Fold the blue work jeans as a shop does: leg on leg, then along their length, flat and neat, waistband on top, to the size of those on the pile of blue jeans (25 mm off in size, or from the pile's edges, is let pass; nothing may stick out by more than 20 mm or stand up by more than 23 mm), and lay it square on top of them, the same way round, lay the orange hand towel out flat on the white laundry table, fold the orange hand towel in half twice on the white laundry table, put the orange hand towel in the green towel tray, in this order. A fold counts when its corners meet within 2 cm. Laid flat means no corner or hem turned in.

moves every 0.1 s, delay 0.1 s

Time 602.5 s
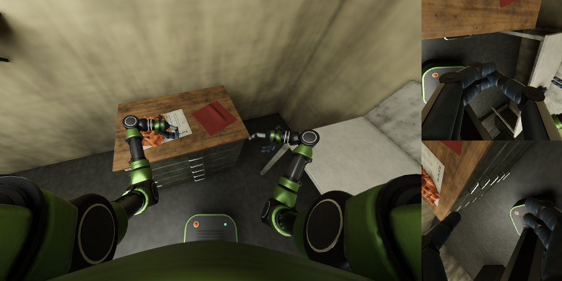C557 R562664351452585521578552465089t500447646i512553647m488553647e565651259 L448669369560579511578439514000t500502643i512498645m488498645e433646282 E500557

B488539555
B489534549
B491530543
B493526536
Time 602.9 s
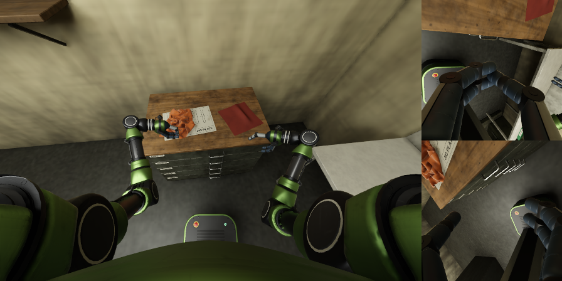C557 R563664351452585521578552465089t500447646i512553647m488553647e564651260 L448669369560579511578439514000t500502643i512498645m488498645e432646282 E500557

B495521529
B496515522
B497510515
B499505507
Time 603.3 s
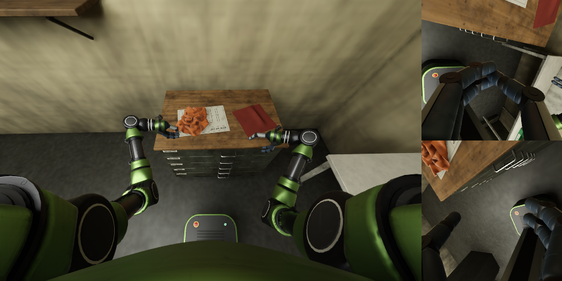C557 R563664351452585521578552465089t500447646i512553647m488553647e563651261 L448669370560579511578439514000t500502643i512498645m488498645e430646281 E500557

hold
hold
hold
hold
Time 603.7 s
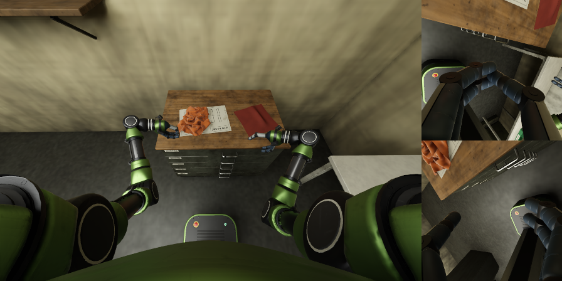C557 R562664351452585521578553465089t500447646i512553647m488553647e561651261 L447669370560579511578439514000t500502643i512498645m488498645e428646281 E500557

hold
hold
B503502500
B510506500
